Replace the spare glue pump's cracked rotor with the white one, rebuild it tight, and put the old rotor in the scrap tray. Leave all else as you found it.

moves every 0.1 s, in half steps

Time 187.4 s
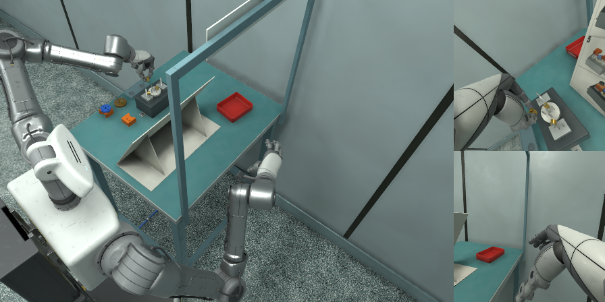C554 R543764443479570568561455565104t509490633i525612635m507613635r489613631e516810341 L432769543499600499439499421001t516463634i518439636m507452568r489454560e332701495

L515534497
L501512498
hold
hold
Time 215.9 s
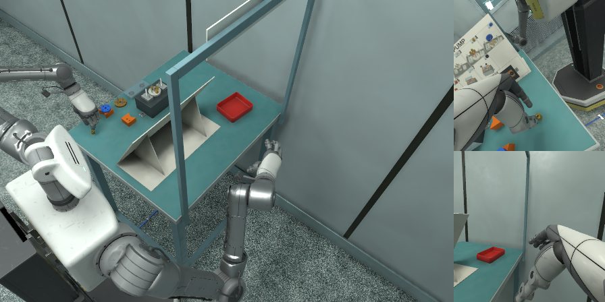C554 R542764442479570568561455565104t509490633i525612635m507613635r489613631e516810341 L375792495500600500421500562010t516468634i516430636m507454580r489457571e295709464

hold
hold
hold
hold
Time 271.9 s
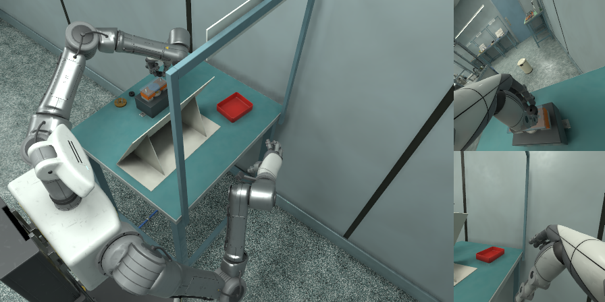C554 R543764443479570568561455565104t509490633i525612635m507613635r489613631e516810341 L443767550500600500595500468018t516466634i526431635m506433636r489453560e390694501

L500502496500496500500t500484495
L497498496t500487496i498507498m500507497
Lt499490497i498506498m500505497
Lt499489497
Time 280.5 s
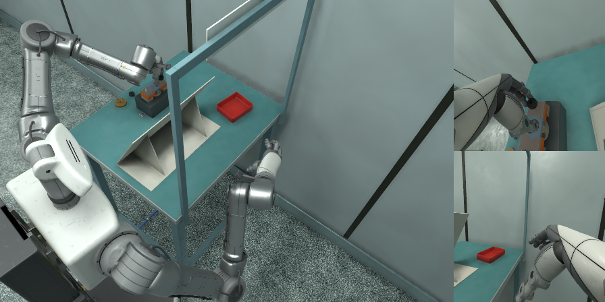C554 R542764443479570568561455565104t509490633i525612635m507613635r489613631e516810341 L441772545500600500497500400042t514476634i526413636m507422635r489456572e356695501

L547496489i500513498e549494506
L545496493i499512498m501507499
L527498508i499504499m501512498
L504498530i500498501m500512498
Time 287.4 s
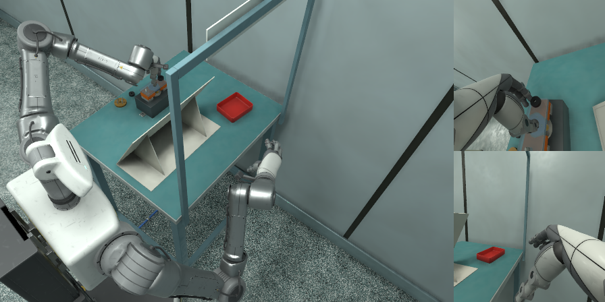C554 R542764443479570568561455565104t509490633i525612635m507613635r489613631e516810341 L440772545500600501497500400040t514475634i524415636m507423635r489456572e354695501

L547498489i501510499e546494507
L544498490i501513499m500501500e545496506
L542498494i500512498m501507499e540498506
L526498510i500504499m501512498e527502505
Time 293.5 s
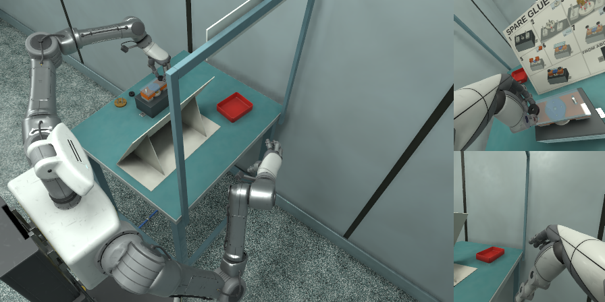C554 R543764443479570568561455565104t509490633i525612635m507613635r489613631e516810341 L443772551501600502410500543015t516465634i525430636m506439634r489454560e354710506

L501496487497610501500t499485496i498517495m501501500e624544527
L500496484496576503500t499485495e599528515
L495496484498532504500t499484495m501497501
Lt499483495i499515496m501493503
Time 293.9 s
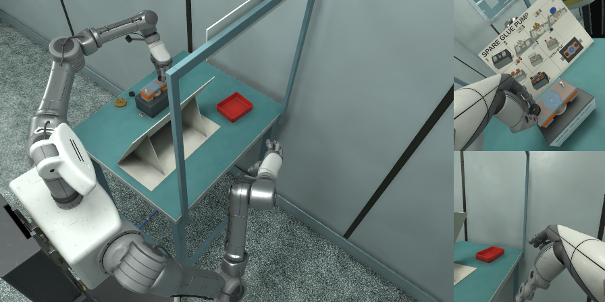C554 R543765443479570568561456565104t509490633i525612635m507613635r489613631e516810341 L445772551502600501436500577013t516466634i525431636m506443633r489454560e370715509

Lt501483495i499513497m500500499
L497496494500500500500t502483495
Lt502482494i499512496m500505497
Lt502482494
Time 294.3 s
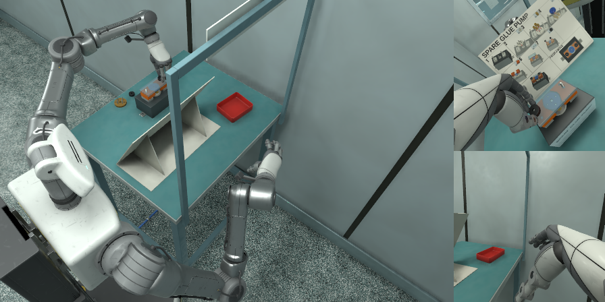C554 R543764443479570568561455565104t509490633i525612635m507613635r489613631e516810341 L445772550502600501436501577015t516467634i526432637m507440633r489454560e371715509

Lt502482494
Lt502482494
Lt502483495
L498496495500500500500t502483495
Lt502483495i498513496
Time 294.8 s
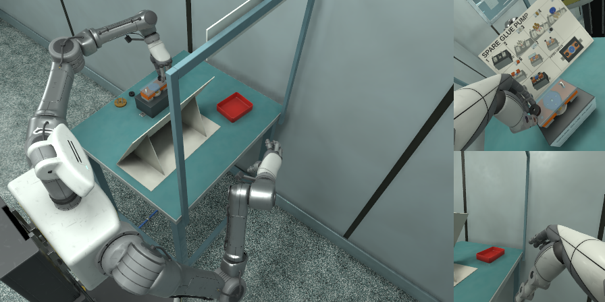C554 R543764443479570568561455565104t509490633i525612635m507613635r489613631e516810341 L445772550503600501436501577015t516467634i526432636m507440633r489454560e371715509

Lt502483495
Lt502483495m499503499
L500498496500500500500
hold
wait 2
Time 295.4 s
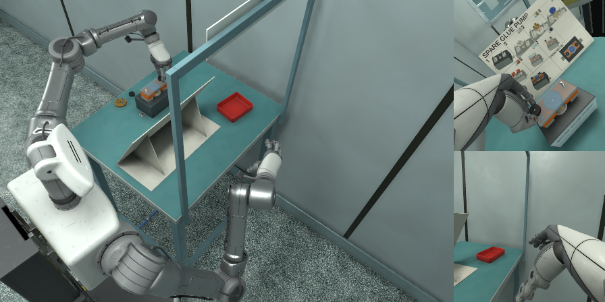C554 R543764443479570568561455565104t509490633i525612635m507613635r489613631e516810341 L445772551503600501436501577014t516467634i526432636m506442633r489454560e371716509

L493496492500500504500t502487496i498510497m500501500
L489496487499502506500t501496499i499503499m501500500
L489498487497502505500t500500499i500499500m500499500
L490496490498502504500t500499500
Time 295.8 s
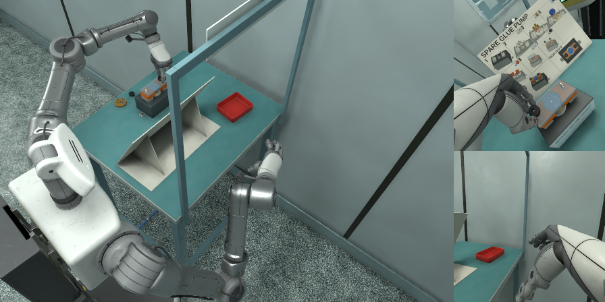C554 R543765443479570568561455565104t509490633i525612635m507613635r489613631e516810341 L444772550501600500437500577018t515470634i526431636m506440633r489454560e371715509

L491496491t500499500i501499500m500499500
Li500499500
Lt500500499i500497500m500498499
L494494494t499504499i500494500m500491500r500501503
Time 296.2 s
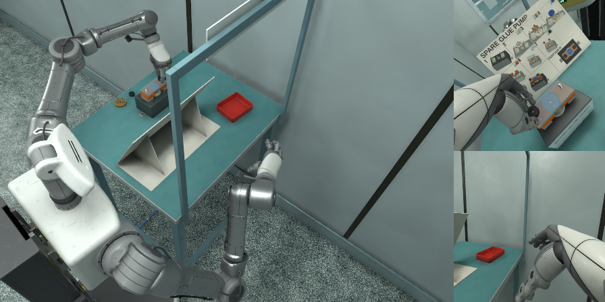C554 R543764443479570568561455565104t509490633i525612635m507613635r489613631e516810341 L444772549500600500437500578022t515471634i526429636m506437633r489454560e371715509

L494474494t499508499i500492499m501484500r500502506
L493456496500494500500t499507500i499495499m501484501r500503507
L480454498500470500500t500502500m501491501r500501506
L463468500500444500500t500498500m500499501r500500505e419470485
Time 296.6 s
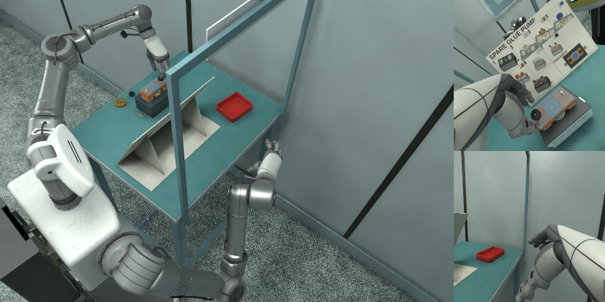C554 R543764443478570568561455565104t509490633i525612635m507613635r489613631e516810341 L441764549500600500426500567040t514477634i525423635m507420635r489456569e366712508

L449486502500430500500m500503501r500500503e397470475
L446500502500424500500
L448510503501422498500r500500501
L449514502501422498500
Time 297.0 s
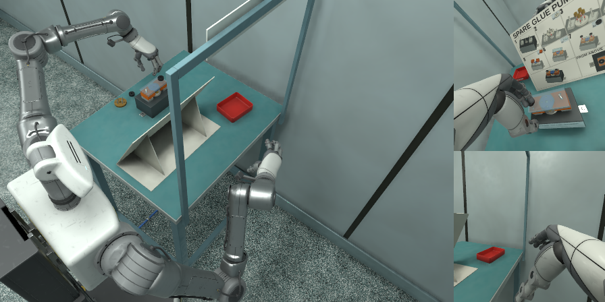C554 R543764443479570568561455565104t509490633i525612635m507613635r489613631e516810341 L430765551499600500402499518037t514475634i525423635m507423635r489456571e344707502

L447514501501424498500
L447512501501424498500
L447512501501422498500
L450514500501422498500
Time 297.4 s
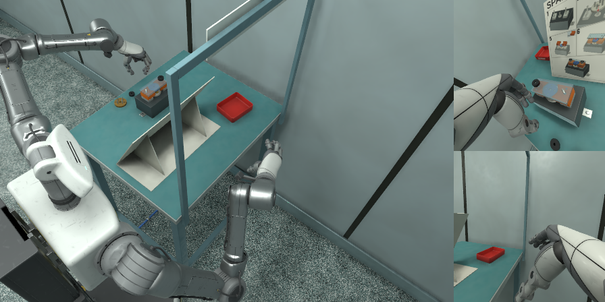C554 R543764443479570568561455565104t509490633i525612635m507613635r489613631e516810341 L419768552499600499407499462036t514475634i525423635m507423635r489456571e327704493

L452516501501422498500
L452522501503426499500
L456544501502434501500
L466566500502446501500
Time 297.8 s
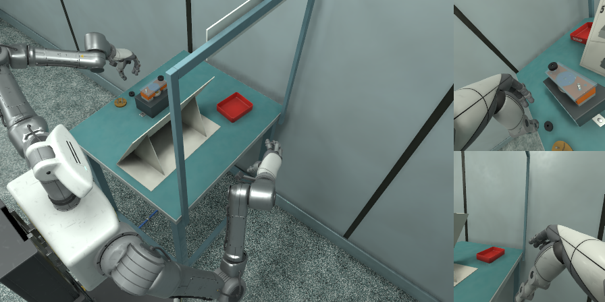C554 R543764442479570568561455565104t509490633i525612635m507613635r489613631e516810341 L409776553500600499438499421036t514475634i525423635m507423635r489456571e319705488

L480582498501468498500
L493580496e515512515
L497552496502498501500e513510514
L499516497502500501500e510502508
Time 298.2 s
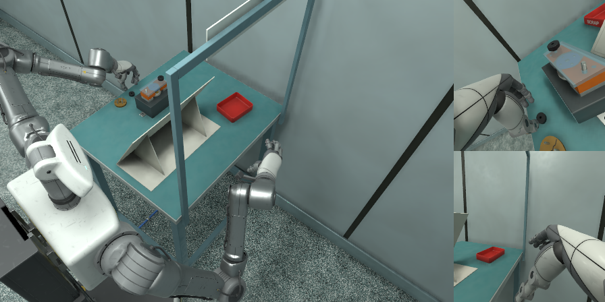C554 R543764443479570568561455565104t509490633i525612635m507613635r489613631e516810341 L407790553500600500446500416036t514475634i525423635m507423635r489456571e320708490

L497500496e503504504
Le504500502
hold
hold
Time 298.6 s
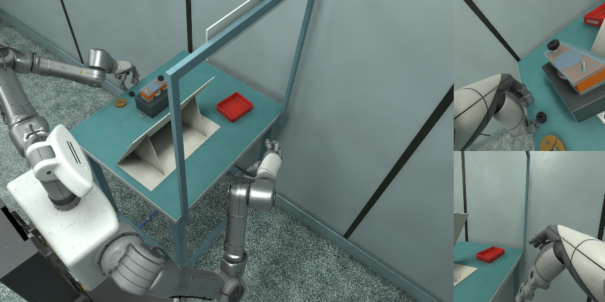C554 R543764443479570568561455565104t509490633i525612635m507613635r489613631e516810341 L407789553500600500446500416036t514475634i525423635m507423635r489456571e320708490

hold
hold
L502522496
L502544496
L502546496
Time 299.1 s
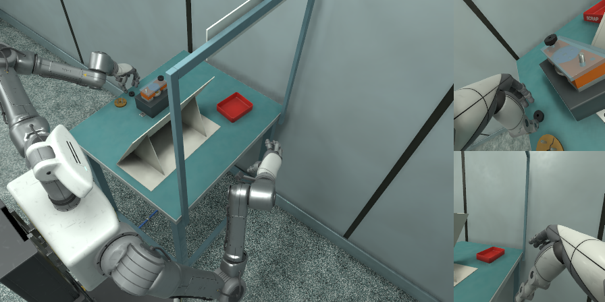C554 R543764442479570568561455565104t509490633i525612635m507613635r489613631e516810341 L407793553500600500446500416036t514475634i525423635m507423635r489456571e321709491

L502532496
L500522496
L499516497
L499508497
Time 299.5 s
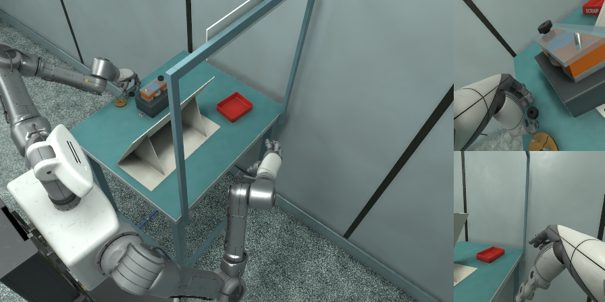C554 R543764443479570568561455565104t509490633i525612635m507613635r489613631e516810341 L408800553500600500446500416036t514475634i525423635m507423635r489456571e323711493

hold
hold
Li500501500m500502500
Lt501497500i500505500m500505500
Lm500505500
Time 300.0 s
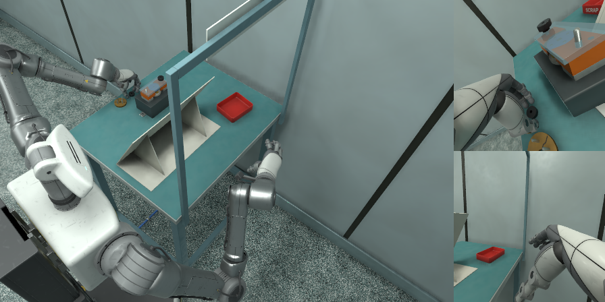C554 R543764443479570568561455565104t509490633i525612635m507613635r489613631e516810341 L408801553500600500446500416032t515474634i525426635m507427635r489456571e323712493

Lt501497501i500505500m500505500
Lt500497501i500505500m500505500
Lt501496500i500505500m500505500
Lt501495500i500505500m500505500
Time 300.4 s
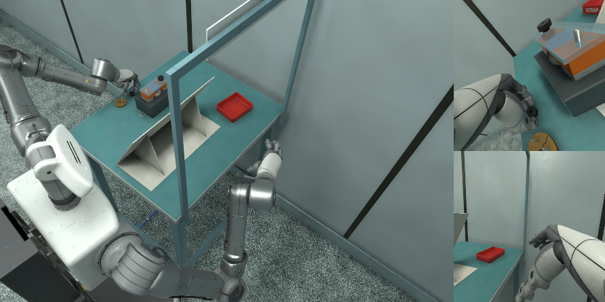C554 R543764443479570568561455565104t509490633i525612635m507613635r489613631e516810341 L408801553500600500446500416023t515471635i525431635m507432636r489456571e323712493

Lt501495500i500505500m500505500
Lt500499500i500501500m500501500
Lt501493498i500503499m500503498r500500499
Lt501486496i499505498m500506497r500500497
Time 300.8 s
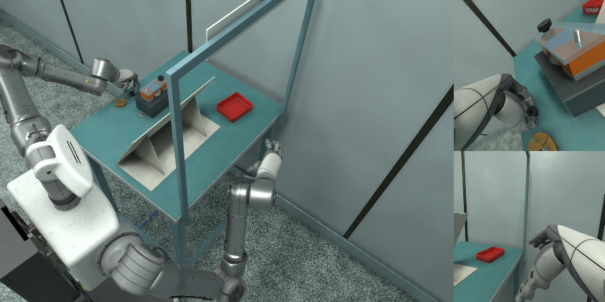C554 R543764443479570568561455565104t509490633i525612635m507613635r489613631e516810341 L408801553500600500446500416020t515469634i526433636m507434636r489456571e323712493

Lt502481494i499508497m500508496
Lt501483495r500500497
Lt501483495i498510497m499509496r500500497
Lt501483495r500500497
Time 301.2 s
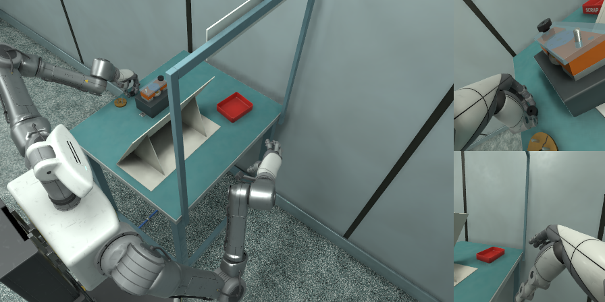C554 R543764443479570568561455565104t509490633i525612635m507613635r489613631e516810341 L408801553500600500446500416018t516468634i526433635m506434635r489456567e323712493

Lt501483495r500500497
Lt501483495r500499497
Lt501483495r500499497
Lt501483495m500508497r500499497
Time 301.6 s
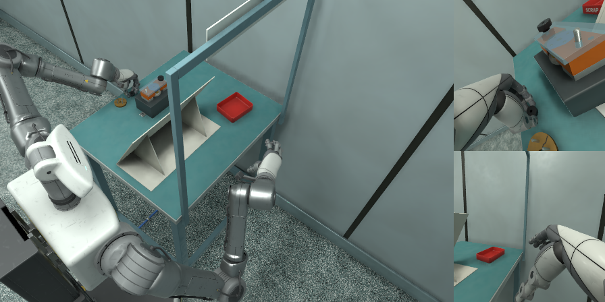C554 R543764443479570568561455565104t509490633i525612635m507613635r489613631e516810341 L408801553500600500446500416018t516468634i525433635m506435635r489455563e323712493

Lt501483495
L499494497t501483495r500499498
L499474497t501483495
L501450498t501483495r500499499
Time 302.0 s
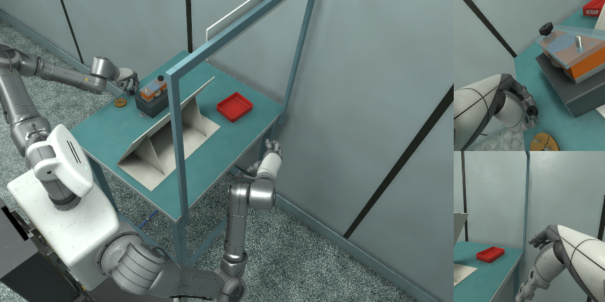C554 R543764443479570568561455565104t509490633i525612635m507613635r489613631e516810341 L408798553500600500446500416018t516468634i525433635m506435635r489454560e322711492

L501420498t501483495
L502398496500498500500t501483495
L505392491500488500500t501483495
L512398486500474500500t501483495
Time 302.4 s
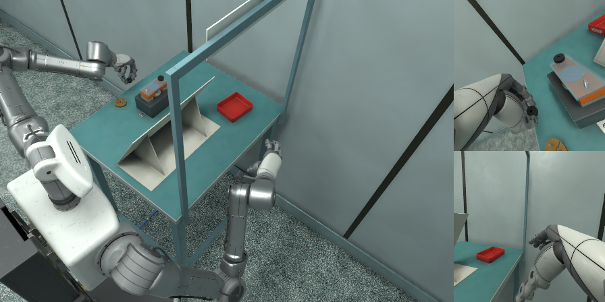C554 R543764443479570568561455565104t509490633i525612635m507613635r489613631e516810341 L408777552501600500451501413018t516468634i525433635m506435635r489454560e319706488

L522424476499452502500t501483495
L531454469499432502500t501483495
L536472467499422502500t501483495
L536480467499420502500t501483495e583490548
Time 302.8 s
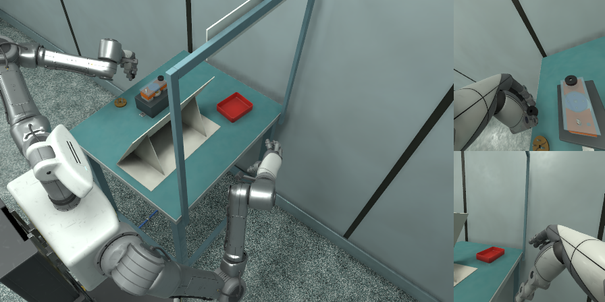C554 R543764443479570568561455565104t509490633i525612635m507613635r489613631e516810341 L414768546501600499498499400018t516468634i525433635m506435635r489454560e326705492

L537482466501420503500t500483495
L538482464501420503500t500483495
L538484464501420503500t500483495
L537484466501420503500t500483495
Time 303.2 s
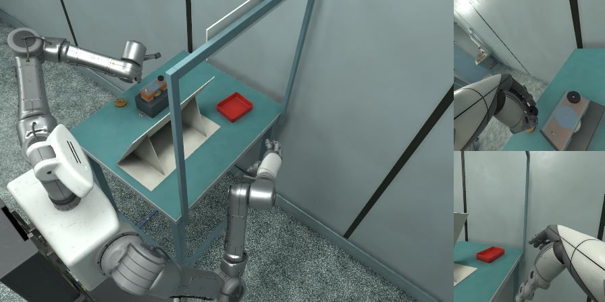C554 R543764443479570568561455565104t509490633i525612635m507613635r489613631e516810341 L422765539501600500553499416018t516468634i525433635m506435635r489454560e345703501

L535486465498420504500t500483495e610480524
L535490465498422504500t500483495e611458510
L532504470501432503500t500483495e600454500
L525520475501446503500t500483495e583466498
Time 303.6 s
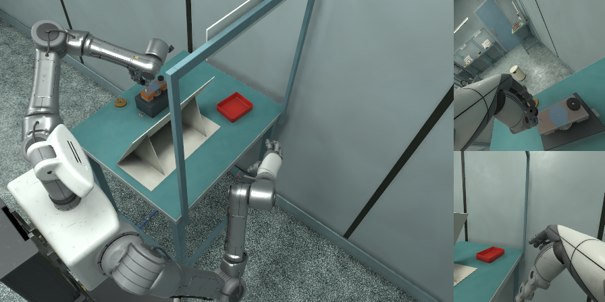C554 R543764442479570568561455565104t509490633i525612635m507613635r489613631e516810341 L429765533500600500589500454018t516468634i525433635m506435635r489454560e365695503

L513518484499468502500t500483495e553484499
L503506495t500483495
L498500499500498500500t500483495
Lt500483495
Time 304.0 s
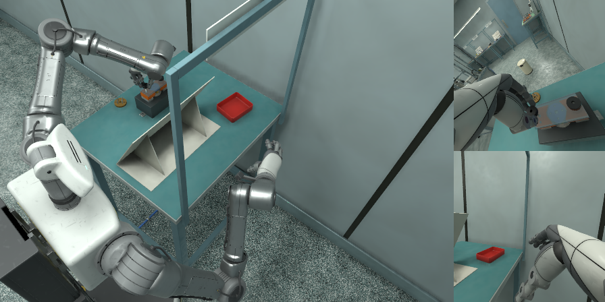C554 R543764443479570568561455565104t509490633i525612635m507613635r489613631e515810341 L430767532500600500593500463018t516468634i525433635m506435635r489454560e371693503

L499498497t500483495
Lt500483495
Lt500483495
Lt500483495
Lt499483495
Lt499483495
L498498499t499483495
L498500499t499483495
Lt499483495
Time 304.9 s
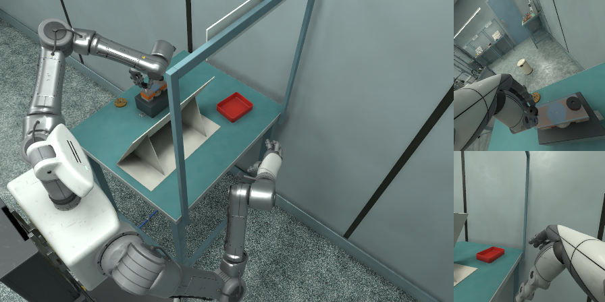C554 R543764443479570568561455565104t509490633i525612635m507613635r489613631e516810341 L430767532500600500593500462018t516468634i525433635m506435635r489454560e371693503

Lt499483495
Lt499483495
Lt499483495
Lt499483495
L499502497t499483495e510496499
L499506497t499483495e514492496
L499506497t499483495e513494498
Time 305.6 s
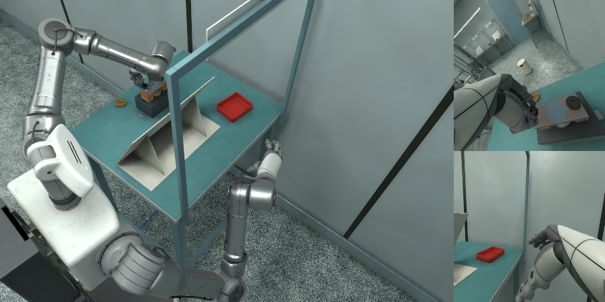C554 R543764443479570568561455565104t509490633i525612635m507613635r489613631e516810341 L430769532500600500593500462018t516468634i525433635m506435635r489454560e371692502

L499508497t499483495e512496500
L499510497t499483495e512496500
L499510497t499483495e513496498
L499508497t499483495e512498500
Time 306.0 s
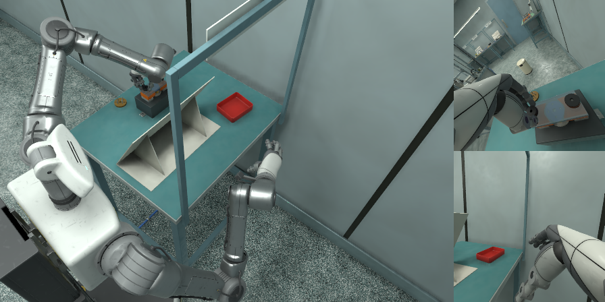C554 R543764443479570568561455565104t509490633i525612635m507613635r489613631e516810341 L430771532500600500593500462018t516468634i525433635m506435635r489454560e373691502

Lt498483495
Lt498483495i499510497
Lt498483495
Lt498483495m500507497
Lt498483495
Lt498483495
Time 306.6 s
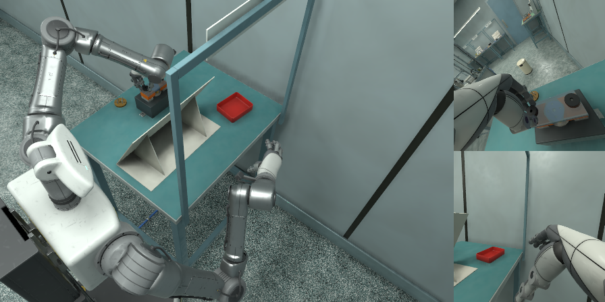C554 R543764443479570568561455565104t509490633i525612635m507613635r489613631e516810341 L430771532500600500593500462018t516468634i526433635m507435635r489454560e373691502

L499500497500516500500t498483495
L499500497500558500500t498483495
L499500497501594498500t498483495
L499500497501610498500t498483495e414510491
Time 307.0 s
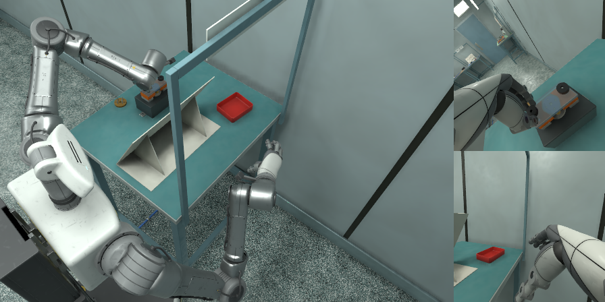C554 R543764443478570568561455565104t509490633i525612635m507613635r489613631e516810341 L430771532500600500565500424018t516468634i526433635m507435635r489454560e365692501

L499500497501612498500t498483495
L499500497500612500500t498483495
L499500497500596500500t498483495
L497498496501554498500t498483495
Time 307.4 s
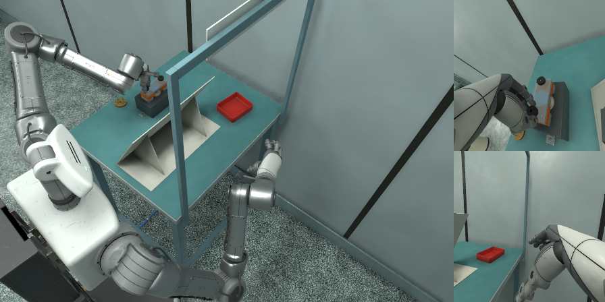C554 R543764443479570568561455565104t509490633i525612635m507613635r489613631e516810341 L430771532499600500499500400018t516468634i526433635m507435635r489454560e345695498

Lt498483495
Lt498483495
L500498496t498483495m500507498
Lt499490497i499506498m500504498
Lt500498500i500501500m500501500e506496501
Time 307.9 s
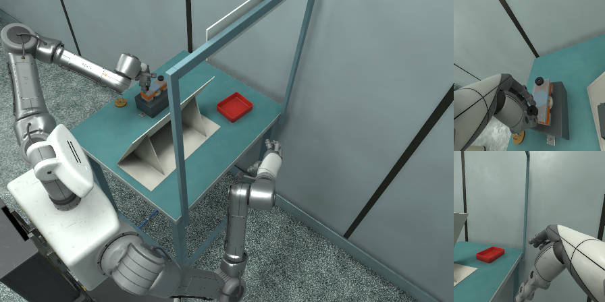C554 R543764443479570568561455565104t509490633i525612635m507613635r489613631e516810341 L430771532500600500497500400018t516468634i526433636m507434636r489454560e342696498

Lt500501500i500499500m500500499
Lm500499500
L491500491t500501500
L473498474t500501500i500499500m500499500
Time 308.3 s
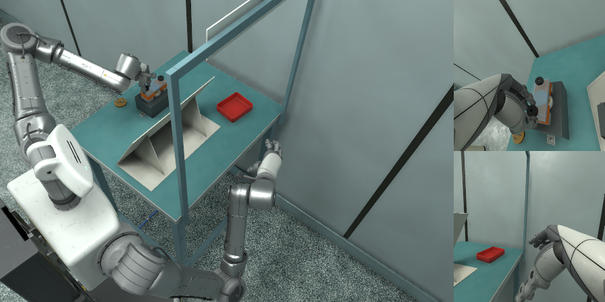C554 R543764443479570568561455565104t509490633i525612635m507613635r489613631e516810341 L429771532500600500496500400022t515469634i527430636m507432636r489454560e341696497

L469498465t499504500i499498500m500497500
L494498469t499507500i498498498m500491499r500502504
L522500480i497505497r500501506
L541498488t500503500i498510497m500495500r500501506
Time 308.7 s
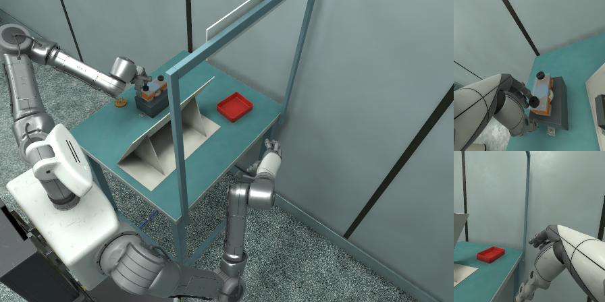C554 R542764443479570568561455565104t509490633i525612635m507613635r489613631e516810341 L426771527500600501497501400039t514474634i526413637m507426635r489455562e340696497

L546498491i499514498r500501506e550486514
L549496490498504499500i499514498r500501505
L540496497i499510498m501510499
L517498519i500501501m501513498r500500502
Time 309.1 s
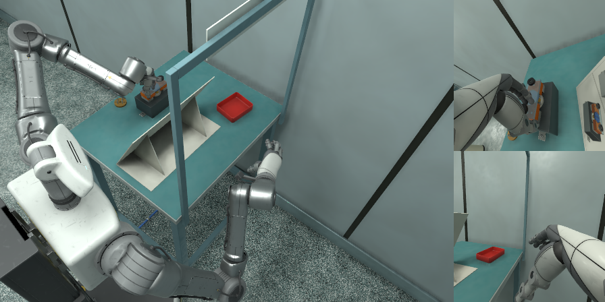C554 R543764443479570568561455565104t509490633i525612635m507613635r489613631e516810341 L436771527500600500496500400037t514476634i525427634m507418636r489456570e348694499

L496498537i501496502m500509498
L482498540m500501500
L473498533m500498500
L461498517i500499500m500497500
